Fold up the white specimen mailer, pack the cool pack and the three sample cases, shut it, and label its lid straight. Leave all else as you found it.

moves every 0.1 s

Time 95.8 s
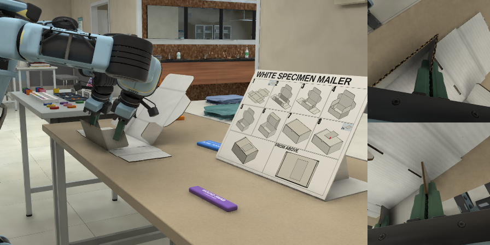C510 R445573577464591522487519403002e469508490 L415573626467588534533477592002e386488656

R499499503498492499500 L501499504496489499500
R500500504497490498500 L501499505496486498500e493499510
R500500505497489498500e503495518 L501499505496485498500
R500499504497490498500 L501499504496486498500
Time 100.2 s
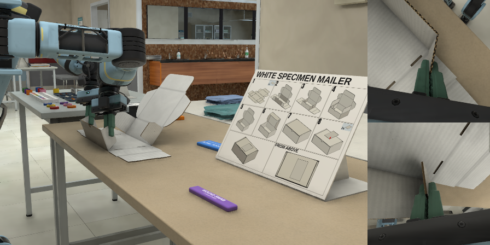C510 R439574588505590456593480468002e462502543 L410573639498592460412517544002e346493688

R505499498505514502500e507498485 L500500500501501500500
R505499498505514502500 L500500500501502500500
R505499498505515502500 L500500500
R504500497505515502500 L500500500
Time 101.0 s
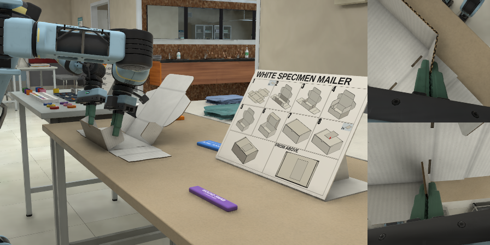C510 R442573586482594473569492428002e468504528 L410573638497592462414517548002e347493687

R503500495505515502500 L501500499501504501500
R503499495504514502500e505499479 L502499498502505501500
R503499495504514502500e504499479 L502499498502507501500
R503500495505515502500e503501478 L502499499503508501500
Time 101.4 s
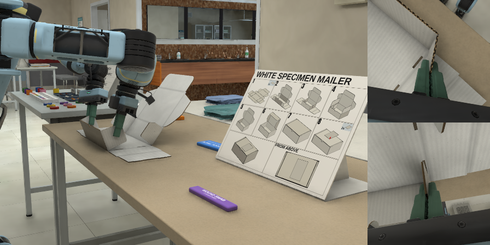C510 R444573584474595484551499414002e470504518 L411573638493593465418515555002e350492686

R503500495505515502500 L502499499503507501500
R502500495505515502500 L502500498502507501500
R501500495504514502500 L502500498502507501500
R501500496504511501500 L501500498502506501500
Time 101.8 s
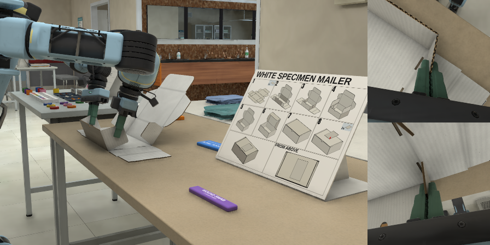C510 R445573581469595498530507405002e471505508 L412572637488594469424511564002e354491684

R501500498503508501500 L501500498502504501500
R501500499 L500500499501502501500
hold
R500500500500501500500
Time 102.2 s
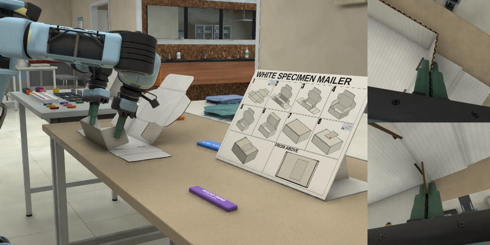C510 R445573581468595502523510403002e471506505 L412572637486595471427510568002e355491683

hold
R500500500
R500500500500500500538 L500501500500500500538
hold
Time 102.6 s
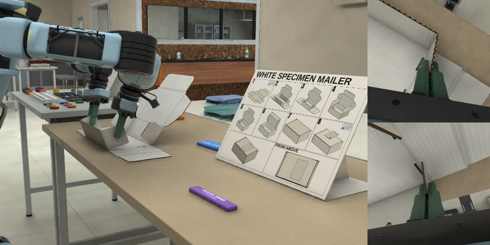C510 R445573581468595503522510403003e471506504 L412572637486595471427510568011e355491683

L500500500
hold
hold
hold
L500499500
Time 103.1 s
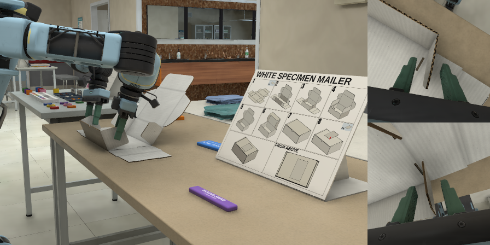C510 R445573581468595503522510403040e471506504 L412572637486595471427510568040e355491683

R502496500 L501496502
R503491500 L502491503
R505485500 L502486505e498490500
R507482500 L502483506
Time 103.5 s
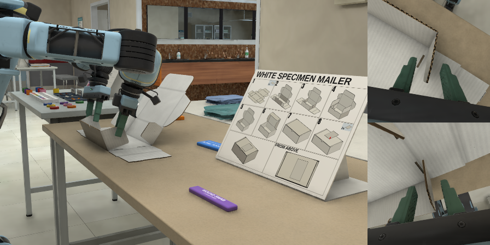C510 R446569581468595503522510403040e471504504 L413569638486595471427510568040e355489683

R507480499 L503481505
R505482499 L503482504
R504484500 L502484504
R504489500 L501489503
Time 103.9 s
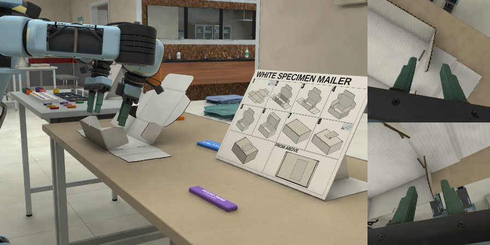C510 R449562580468595503522510403040e471500503 L414562640486595471427510568040e353485684

R502495499 L500494501
hold
R500500500 L500500500
hold
R501500500500500499505 L500500501500500500505
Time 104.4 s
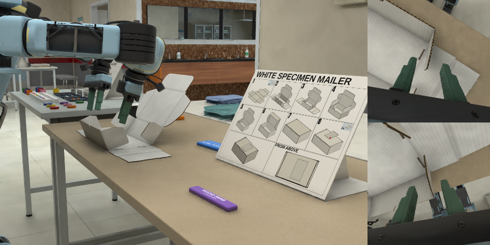C510 R449559580468595502522510403040e471500502 L414559641486595471427510568040e353485684

R505500497500498498500 L499500507501502499500
R510500493501497497515 L499500513503503497510
R516501490501495495500 L499500520504505496500
R520501487501494493510e500493488 L499501524505506495511
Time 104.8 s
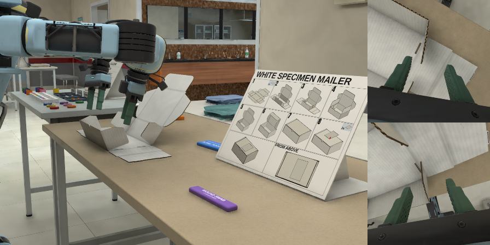C510 R454560578472596502527510404056e471499500 L414559646488596475431510571055e351484685

R521501486502493492500 L499502527506507495500e490495504
R520501487502493492510 L499501525507507495510
R519501487501493492500 L499500522507507494500
R516500488501493492510 L499501519506507495510
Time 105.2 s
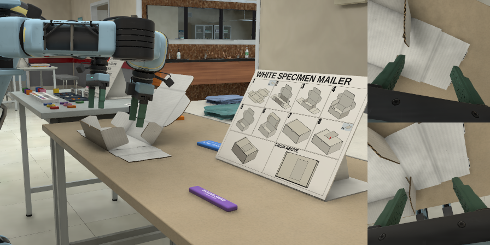C510 R463560572484599502539509408076e471497494 L413560657495599486439508579076e346483687

R513501490501493492500 L499502516506507495500
R511501492501494492508 L499501513506506495508
R508502494501495493500 L499501510505505495500
R505503496501496495506 L499503508504505496506
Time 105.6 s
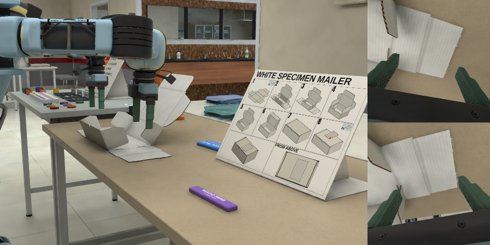C510 R468561568495600503548505412094e470497490 L412560663501600494448506585094e342482688

R503509497501497497500 L499509506
R503516497500499499504e499503498 L499516504501501500504
R502522497 L499522504
R501526498500500500505 L499526503500500500505
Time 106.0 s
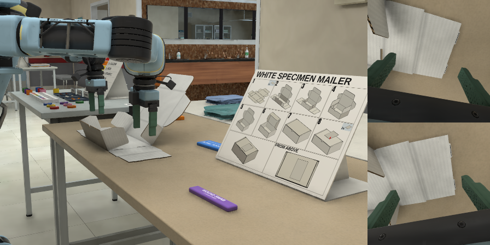C510 R469567567498600504550504414104e470498489 L412567665502600497450504587104e342485688

R500529498 L498529502
R500527499 L499527502
R500525500 L500525501
R500522501 L501522499
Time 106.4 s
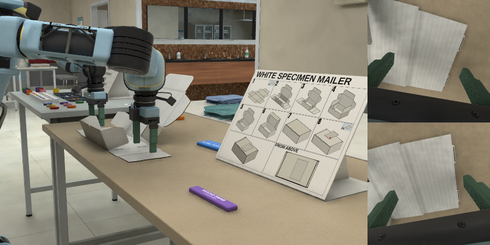C510 R469579566497600503550504414109e470504490 L412579666502600496450504587109e344491688

R499517502 L500517498e506505498
R498512502 L500512498
R499506502 L501506497
R498503502 L501503497
